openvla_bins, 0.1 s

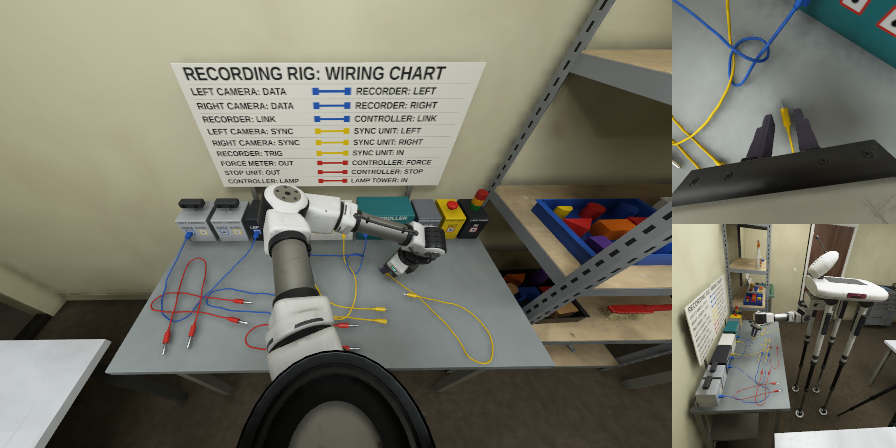R 168 142 742, -29 43 85, 69 -52 50, 28. Base. Head 0 46. Camera 671, 0 -70 -72

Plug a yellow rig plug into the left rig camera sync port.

128 132 131 128 128 128 64 128 128 128 128 128
